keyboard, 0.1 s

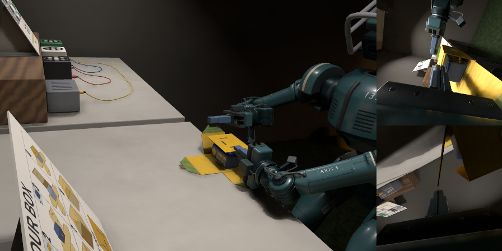R 110 378 1054, -92 -1 -40, 39 -22 -90, 0. L 180 408 899, -40 0 92, 0 100 0, 0. Base. Camera 474, 3 36 93, 100 -9 0

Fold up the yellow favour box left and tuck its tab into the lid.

R> d1 r1 s1 i4 j1
